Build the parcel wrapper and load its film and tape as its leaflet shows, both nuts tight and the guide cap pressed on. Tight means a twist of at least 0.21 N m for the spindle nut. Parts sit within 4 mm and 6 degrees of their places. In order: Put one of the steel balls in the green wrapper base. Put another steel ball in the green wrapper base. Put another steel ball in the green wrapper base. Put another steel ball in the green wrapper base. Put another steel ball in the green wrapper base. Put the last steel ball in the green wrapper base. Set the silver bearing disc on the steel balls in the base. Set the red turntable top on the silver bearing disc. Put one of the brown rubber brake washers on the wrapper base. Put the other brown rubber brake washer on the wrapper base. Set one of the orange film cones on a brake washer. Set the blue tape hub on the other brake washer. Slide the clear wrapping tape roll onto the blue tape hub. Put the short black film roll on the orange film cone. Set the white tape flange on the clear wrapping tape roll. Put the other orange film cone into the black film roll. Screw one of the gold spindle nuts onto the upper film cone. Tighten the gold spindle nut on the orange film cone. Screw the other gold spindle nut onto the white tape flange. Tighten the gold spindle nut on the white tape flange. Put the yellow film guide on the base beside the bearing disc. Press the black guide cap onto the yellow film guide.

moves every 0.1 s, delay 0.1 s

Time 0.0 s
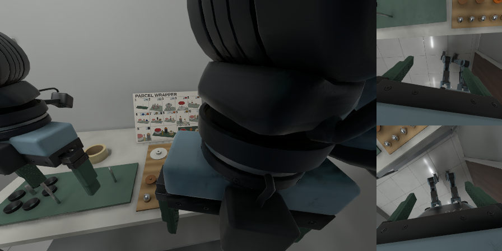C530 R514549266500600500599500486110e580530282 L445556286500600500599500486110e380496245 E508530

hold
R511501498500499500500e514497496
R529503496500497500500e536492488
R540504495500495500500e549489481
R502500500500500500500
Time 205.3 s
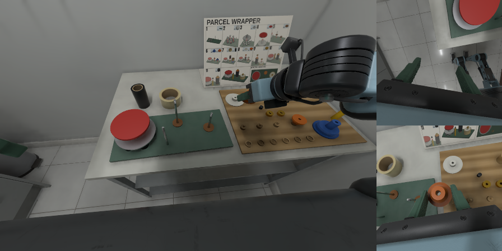C555 R547568327485578561597500524050e630533275 L418552275503599510595500469080e361531228 E495554

R459496502500491500500
R459498502500491500500
R460497502500491500500
R460496502500491500500
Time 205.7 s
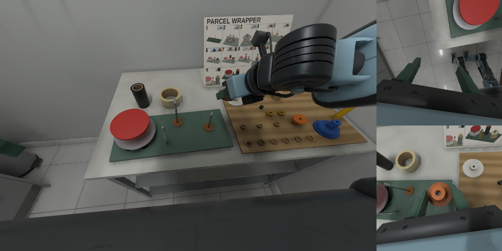C554 R530567328477578558593500537050e619532286 L418552275503599510595500469080e361531228 E495554

R460497501500491500500
R460497501500491501500e472495517
R459496502501491501500
R458496502501491500500
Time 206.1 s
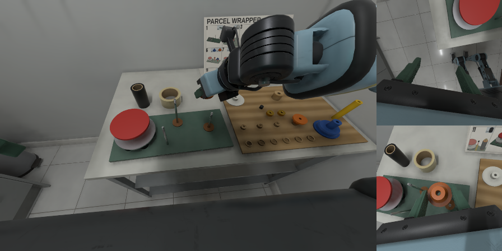C554 R512565328469578555587500549050e606530294 L418552275503599510595500469080e361531228 E495554

R458497501500491500500
R460504501500492500500
R465511501500494500500
R476514501
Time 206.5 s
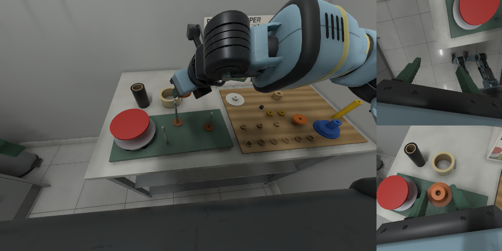C554 R495567329464578551581500559050e592530300 L418552275503599510595500469080e361531228 E495554

R486512500500499501500
R494507500
R499503500
hold
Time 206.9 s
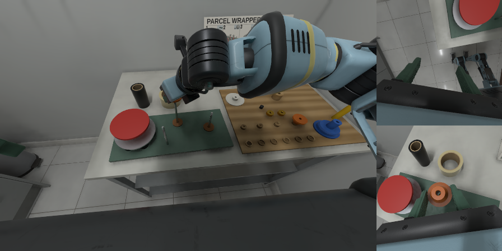C554 R491570329463578550580500559050e589533301 L418552275503599510595500469080e361531228 E495554

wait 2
R500502500
R500504500
R500505500
R500505500
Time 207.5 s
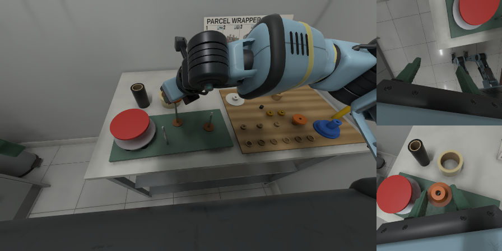C554 R491571329463578550581500559050e589533301 L418552275503599510595500469080e361531228 E495554

R500504500
R500503500
R500503500
R501503500
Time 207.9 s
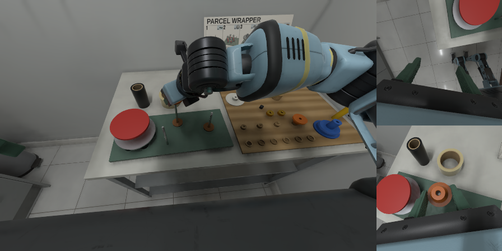C554 R491573329463578550581500559050e589534301 L418552275503599510595500469080e361531228 E495554

R500502500
R500502500
R500502500
R500503500
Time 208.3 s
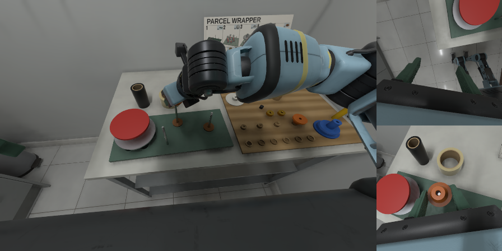C554 R491574329463578550581500559050e589535301 L418552275503599510595500469080e361531228 E495554

R499504500
R499504500
hold
R500501500
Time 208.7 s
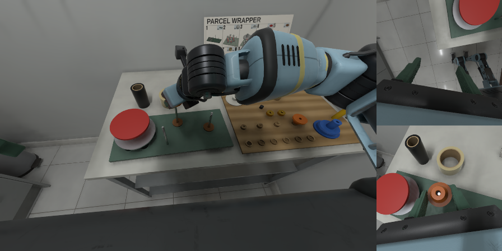C554 R491576329463578550581500559050e589536301 L418552275503599510595500469080e361531228 E495554

hold
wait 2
R500502500
R500504500
R500506500
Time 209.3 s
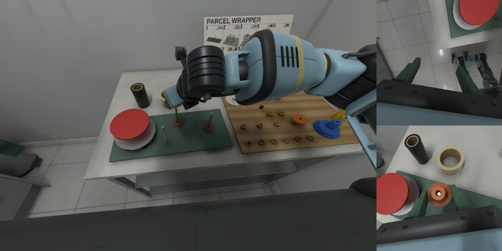C554 R491576329463578550581500559050e589536301 L418552275503599510595500469080e361531228 E495554

R500506500
R500506500
R500506500
R500506500
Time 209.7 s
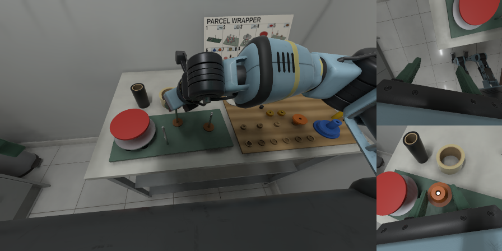C554 R491579329463578550581500559050e589538301 L418552275503599510595500469080e361531228 E495554

R500505500
R500505500
R500506500
R500506500
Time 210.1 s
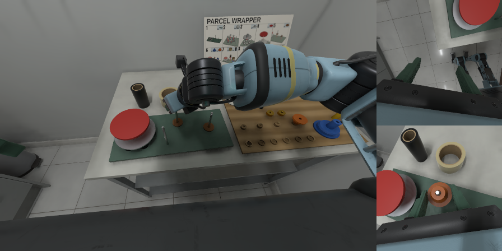C554 R491581329463578550581500559050e589539301 L418552275503599510595500469080e361531228 E495554

R500506501
R500506501
R500506500
R500506500
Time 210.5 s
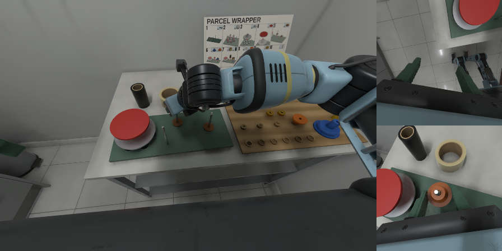C554 R491584329463578550581500559050e589541301 L418552275503599510595500469080e361531228 E495554

R500506501
R500505501
R501505501
R501506501
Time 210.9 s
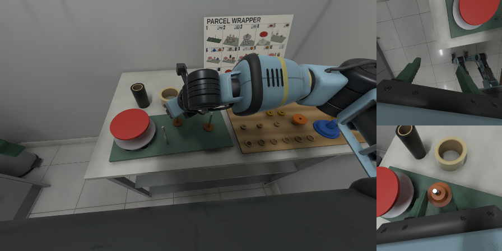C554 R491586329463578550580500559050e589542301 L418552275503599510595500469080e361531228 E495554

R500506500
R500506500
R500506500
R500506501
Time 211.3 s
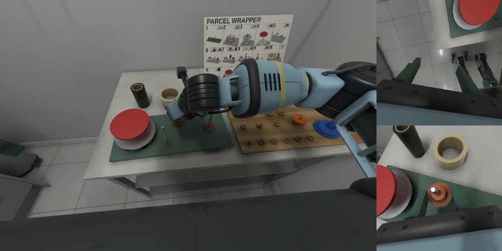C554 R491589329463578550581500559050e589544301 L418552275503599510595500469080e361531228 E495554

R500506501
R500505501
R501506500
R501506500
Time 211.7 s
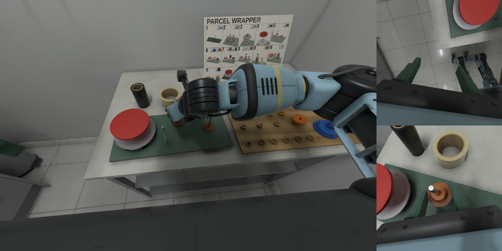C554 R491591329463578550580500559050e589545301 L418552275503599510595500469080e361531228 E495554

R500506501
R500506501
R500506501
R500506500e499499500
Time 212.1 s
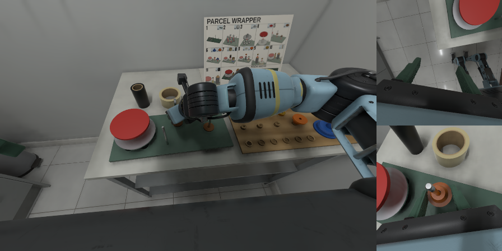C554 R491594329463578550580500559050e589547301 L418552275503599510595500469080e361531228 E495554

R500506500
R500505501
R500506500
R500506500
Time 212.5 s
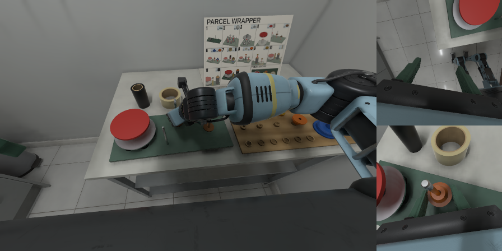C554 R491597329463578550581500559050e589547301 L418552275503599510595500469080e361532228 E495554

R500506501
R500506500
R500506500
R500506500
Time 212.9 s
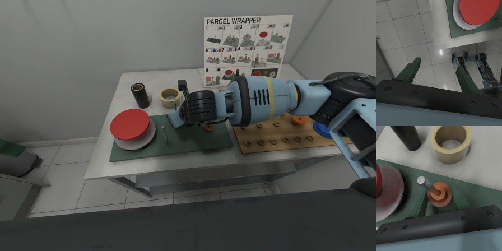C554 R491599329463578550581500559050e588549301 L418552275503599510595500469080e361532228 E495554

R500506500
R500506500
R500506500
R500505500
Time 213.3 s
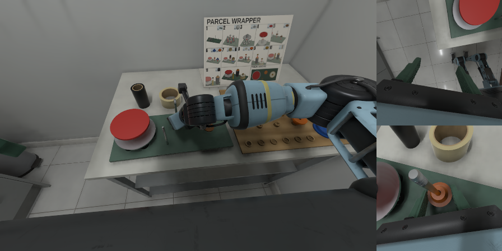C554 R491602329463578550581500559050e588550301 L418552275503599510595500469080e361532228 E495554

R499505500
R499505500
hold
hold
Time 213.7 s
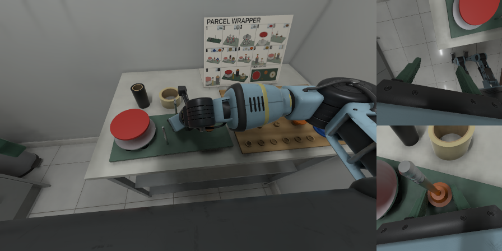C554 R491604329463578550581500559050e588552300 L418552275503599510595500469080e361532228 E495554

hold
R500500500500500500514
hold
hold
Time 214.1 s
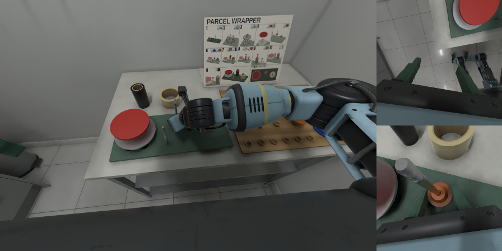C554 R491604329463578550581500559063e588552300 L418552275503599510595500469080e361531228 E495554

hold
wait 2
R503490496
R507479492
R509468491
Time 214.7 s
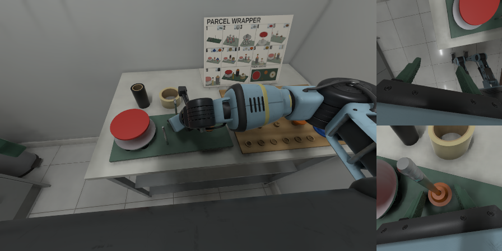C555 R492601328463578550581500559064e590549300 L418552275503599510595500469080e361531228 E495554

R508462491
R507457492
R508456492
R514461493499502499500
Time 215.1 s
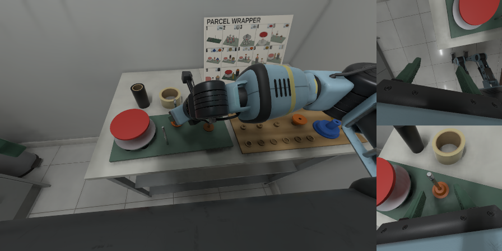C554 R495584324463578550581500559064e594539300 L418552275503599510595500469080e361532228 E495554

R522468494498504499500
R532480495496507498500
R540490496494510497500
R543497497494512497500
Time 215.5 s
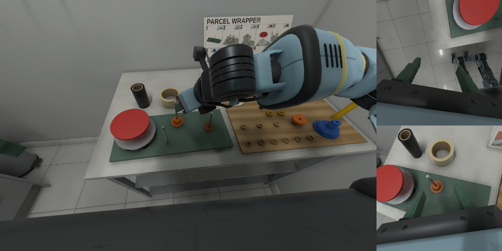C554 R507572322468581550585501553064e603533296 L418552275503599510595500469080e361532228 E495554

R544500499494511497500e530494484
R545501500494511497500
R546500500494511497500
R547501499494511497500
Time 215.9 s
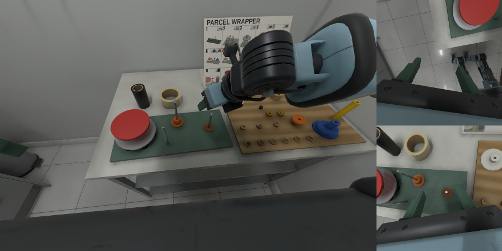C554 R526573321480586547593501537064e615532289 L418553275503599510595500469080e361532228 E495554

R548500499495511497500
R547501499494510498500
R546502499494509498497
R545502499494508499500
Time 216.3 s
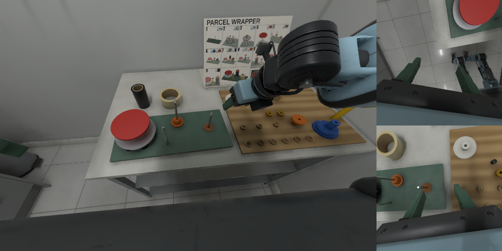C554 R546573321489590541597501523064e628533278 L418553275503599510595500469080e361532228 E495554

R544502500494507500500e524501472
R544503500493507500500e522500472
R544502499493507500496
R545502499494507500500
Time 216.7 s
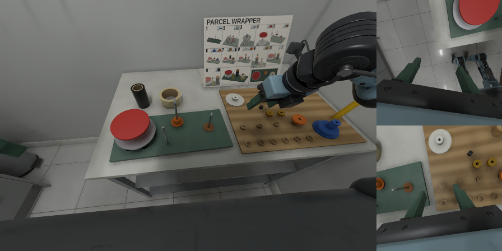C554 R566574321494594534599502512057e638534265 L418552275503599510595500469080e361532228 E495554

R545503499494506499500
R545503500494507499500
R544503500493507500497
R544503500493507500507
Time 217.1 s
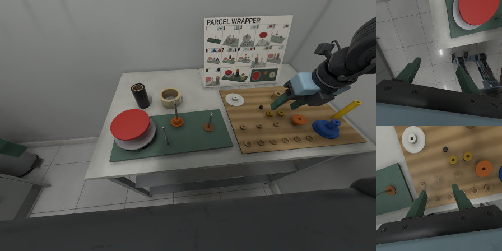C554 R585575320497597525600503501054e644536254 L418552275503599510595500469080e361532228 E495554

R545503500494507500500
R546504499494507500500
R546504499494507499496
R545503499494507499500
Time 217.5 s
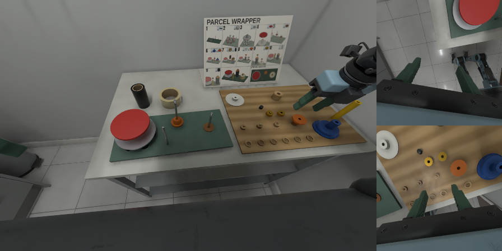C554 R605576320498599516600503491054e647537247 L418552275503599510595500469080e361532228 E495554

R544502500494507500500
R544503500494507500500
R544505499494507500496
R542509499494507499500
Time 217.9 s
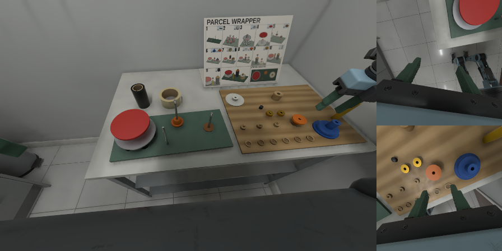C554 R624578320499600507598502481046e648538244 L418552275503599510595500469080e361532228 E495554

R539515500494506499500
R534524501
R528530502499501500500
R520526502
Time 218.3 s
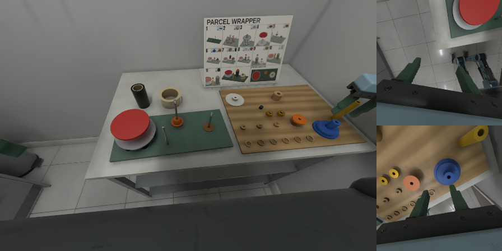C554 R640586320500600500597500474046e648539243 L418552275503599510595500469080e361532228 E495554

R512518502
R505509501
R501503500
hold
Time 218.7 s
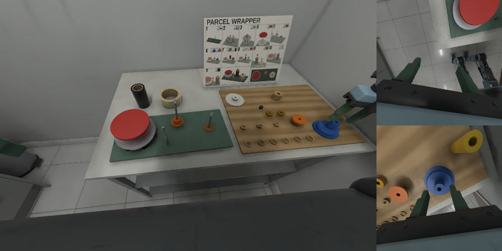C554 R645592321500600500597500474046e648540243 L418552275503599510595500469080e361532228 E495554

hold
R500500500
R500502500
R500504500
R500506501
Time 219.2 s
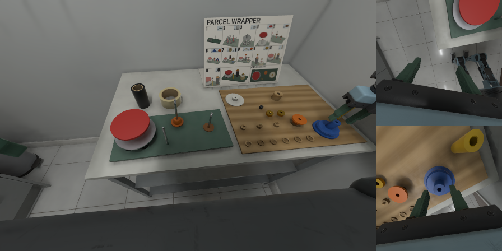C554 R645593321500600500597500474046e648540243 L418552275503599510595500469080e361532228 E495554

R500506501
R500506501
R500506500
R500505500
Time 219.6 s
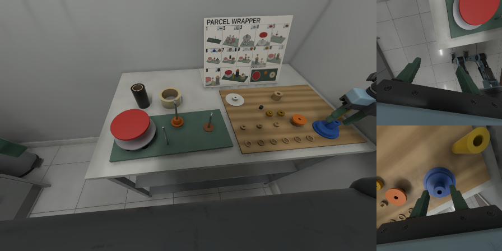C554 R645596321500600500597500474046e648541244 L418552275503599510595500469080e361532228 E495554

R500505500
R500506500
R500506500
R500505500
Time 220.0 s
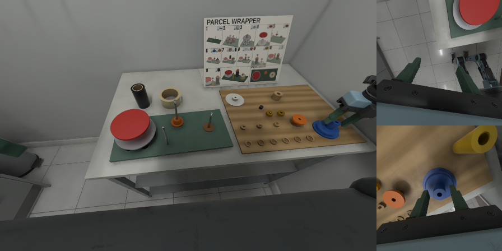C554 R645598321500600500597500474046e648541244 L418552275503599510595500469080e361532228 E495554

R500506499
R500505499
R500503500
R500502501
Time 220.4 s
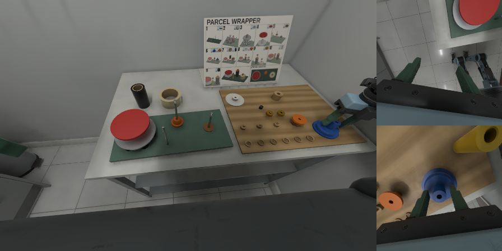C554 R645600321500600500597500474046e648541244 L418552275503599510595500469080e361532228 E495554

hold
hold
R500499500500500500492
hold
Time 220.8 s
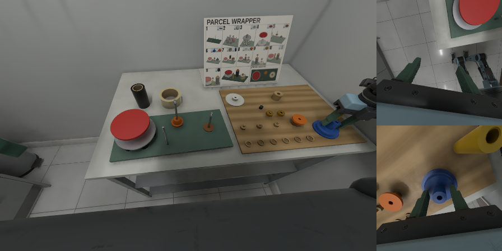C554 R645600321500600500597500474043e648541244 L418552275503599510595500469080e361532228 E495554

R500500500
R500500500500500500492
hold
R500500500500500500492
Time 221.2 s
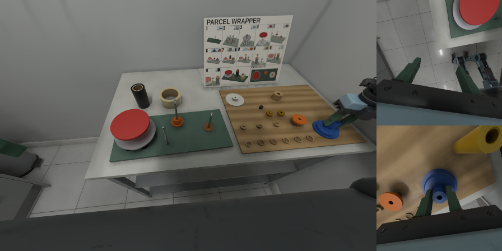C554 R645600321500600500597500474030e648541244 L418552275503599510595500469080e361532228 E495554

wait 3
R500500500500500500492
hold
hold
R500491500
R500480500
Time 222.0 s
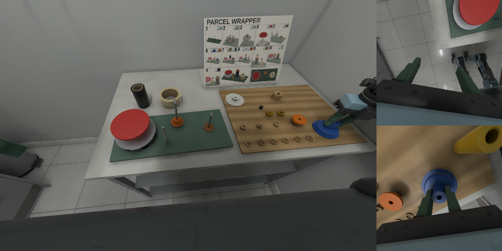C554 R645599321500600500597500474027e648541244 L418552275503599510595500469080e361532228 E495554

R495470500
R489466500
R479469501500498500500
R471477501500495500500
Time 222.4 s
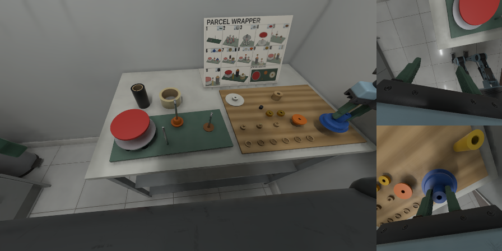C554 R640586321500600500597500475027e648539244 L418552275503599510595500469080e361532228 E495554

R465485500500494500500
R463490500499495500500
R462491501499496500500
R462492502500495500500
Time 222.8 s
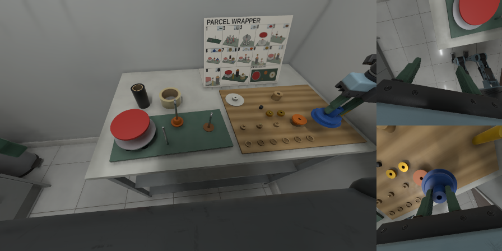C554 R624581321500600500598500482027e646539248 L418552275503599510595500469080e361532228 E495554

R461492502500495500500e495496514
R461492500500495500500
R461492500500495500500
R461493500500495501500
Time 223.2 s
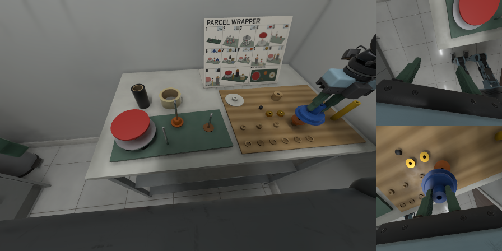C554 R607578322501600500599499490027e644538255 L418553275503599510595500469080e361532228 E495554

R460492500500495501500
R460491501500495500500
R461492501500496500500e487494523
R462493501500496500500
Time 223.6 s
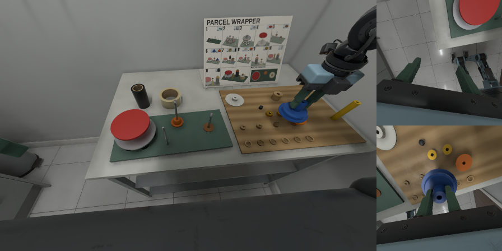C554 R590574322501600500600499497027e639537264 L418552275503599510595500469080e361532228 E495554

R462494501500496500500
R461496501500496501500
R461497501500496501500
R460497501500496500500
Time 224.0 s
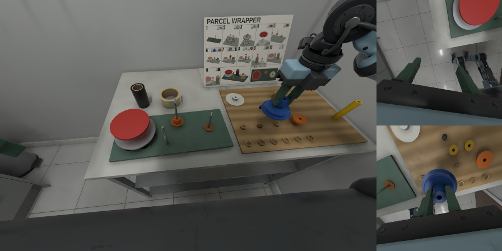C554 R574572322500600500600500503027e631535274 L418552275503599510595500469080e361531228 E495554

R460497501500496500500
R460496502500496500500e476494523
R461497501500496500500e475494522
R461497500500496500500e474495521
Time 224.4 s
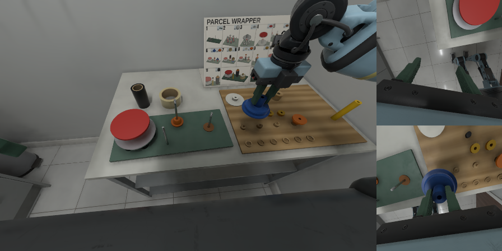C554 R556571323501600500600499509027e621534285 L418552275503599510595500469080e361532228 E495554

R461497500500496501500e473497520
R461494501500496501500e471495519
R461496500500496500500e470495518
R462499500500496500500
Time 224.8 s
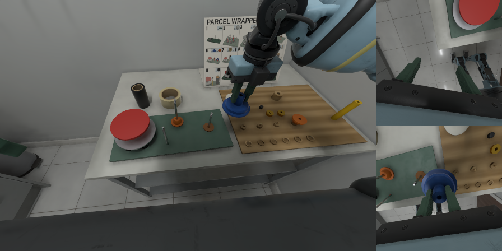C554 R539569323500600500599500515027e608532293 L418552275503599510595500469080e361532228 E495554

R463505500500497500500
R466510500500498500500
R475513499
R485511500
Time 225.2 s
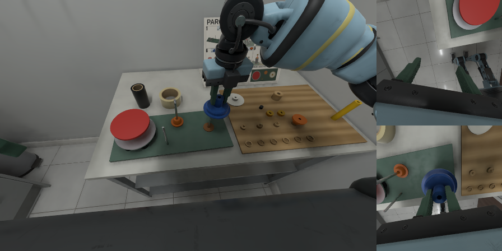C554 R525573323501600499598499518027e597533298 L418552275503599510595500469080e361532228 E495554

R494506500
hold
hold
hold
hold
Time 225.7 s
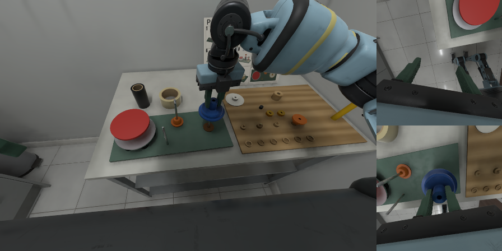C554 R524574323500600500598500518027e596534299 L418552275503599510595500469080e361532228 E495554

R502500500
R503501499
R503502499
R501502500
hold
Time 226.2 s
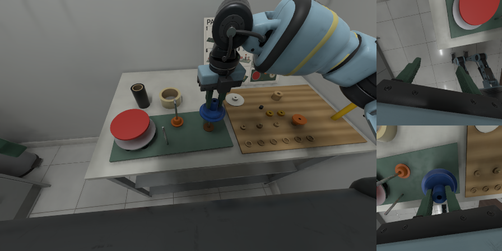C554 R525575322500600500598500518027e596534299 L418552275503599510595500469080e361532228 E495554

hold
R500500500
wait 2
R500501500
hold
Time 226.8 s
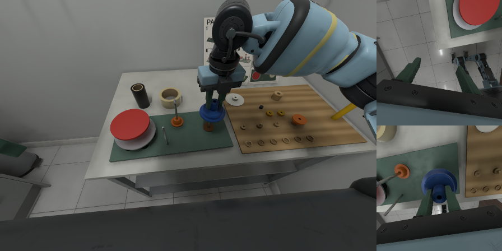C554 R524575322500600500598500518027e596534299 L418552275503599510595500469080e361532228 E495554

R500502500
R501502500
R501502500
R500502500
